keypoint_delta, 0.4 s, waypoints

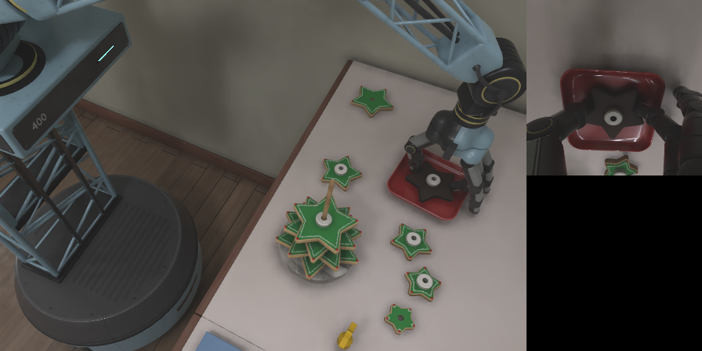R 367 732 525, 0 100 0, 82 0 -57, 60, tips 0 -43 176, 30 96 176, 0 40 178, -30 94 176. Camera 759, 0 81 58, 100 0 0

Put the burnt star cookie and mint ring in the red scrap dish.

R500502500493499505506499495t500495500i500500500m500505500r500500500
